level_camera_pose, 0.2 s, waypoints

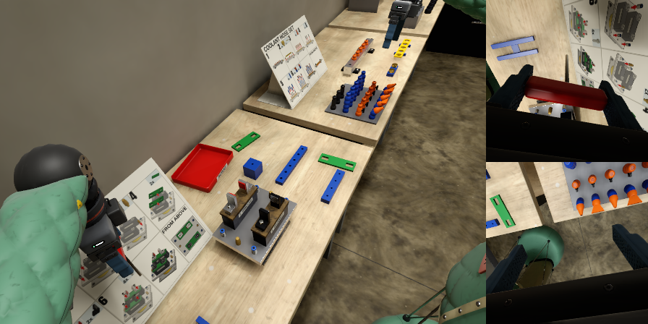R 463 415 962, -13 99 -10, 58 16 80, 110. L -284 458 257, 0 100 0, -53 0 85, 83. Base. Camera 738, -7 70 72, 99 11 0
R616604491487599490558516580110 L429614314500600500447500585083 B500500500

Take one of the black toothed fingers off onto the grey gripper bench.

R614603489483598487559521578110 L429614314500600500447500585060
